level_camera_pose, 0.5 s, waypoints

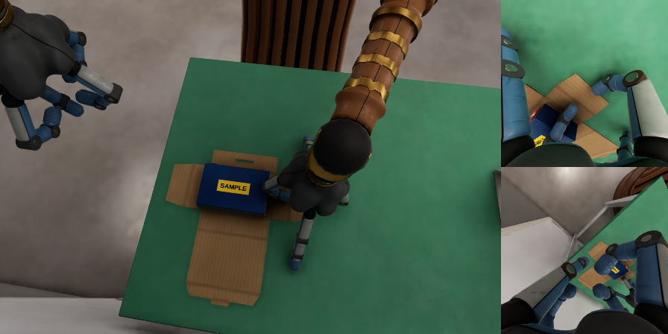R -301 444 289, 0 100 0, 99 0 -16, 15, tips 0 0 179, 34 0 132, 0 34 132, -34 0 132. L 88 705 207, -10 99 2, 98 10 -15, 44, tips 0 32 163, 144 0 159, 0 -32 164, -142 0 161. Base. Camera 708, -3 93 38, 100 3 0
R425611322500600500599500484015t500500500i500500500m500500500r500500500 L522676302490599502598510485044t500500500i500500500m500500500r500500500 B500500500

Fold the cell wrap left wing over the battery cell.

Rt500499499 L521677302492600502598509485048i502500498m500496502r496500496
